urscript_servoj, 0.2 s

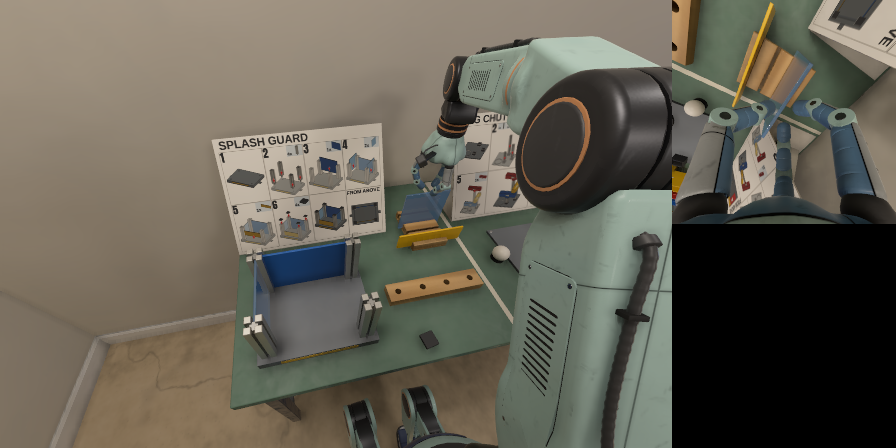R joints 17 20 77 4 73 -18, 509 -151 155, 0 0 -100, 100 -1 0, 24, tips 0 -20 147, 17 10 147, -18 10 147. Torso joints 145. Base. Head -12 48. Camera 61 194 574, 65 -14 -74, -21 -98 0
servoj([0.3025, 0.3453, 1.3354, 0.0677, 1.2680, -0.3098])
rq_move(211)
set_thumb([0.000, -0.020, 0.147])
set_index([0.017, 0.010, 0.147])
set_middle([-0.018, 0.010, 0.147])
set_torso([0.145])
set_base([0.000, 0.000, 0.0000])
set_head([-0.2080, 0.8378])

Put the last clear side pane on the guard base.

servoj([0.3013, 0.3449, 1.3405, 0.0669, 1.2607, -0.3100])
set_middle([-0.017, 0.010, 0.147])
set_head([-0.2050, 0.8376])
